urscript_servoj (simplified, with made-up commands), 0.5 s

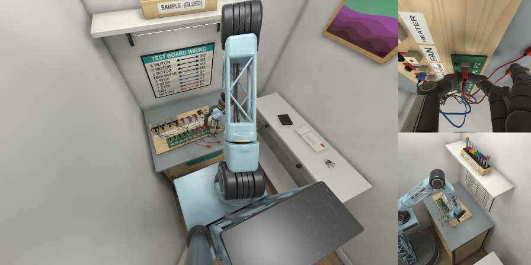R joints 17 45 -11 120 53 48 104, 541 -98 66, -2 54 -84, -100 -3 0, 8, tips 0 -16 175, 30 105 171, 0 16 177, -30 103 173. Torso joints 613. Base. Camera 5 178 900, 50 -20 -84, -37 -93 0
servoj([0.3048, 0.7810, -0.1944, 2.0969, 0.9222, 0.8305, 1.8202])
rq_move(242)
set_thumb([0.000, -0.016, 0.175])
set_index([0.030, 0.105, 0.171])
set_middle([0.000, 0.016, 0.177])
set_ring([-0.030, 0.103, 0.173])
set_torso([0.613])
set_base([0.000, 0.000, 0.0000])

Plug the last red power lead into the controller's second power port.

servoj([0.3033, 0.7950, -0.1923, 2.0933, 0.9289, 0.8130, 1.8139])
rq_move(255)
set_thumb([0.000, 0.010, 0.161])
set_index([0.030, 0.099, 0.175])
set_middle([0.000, -0.026, 0.153])
set_ring([-0.030, 0.097, 0.175])
set_base([0.000, 0.000, -0.0001])
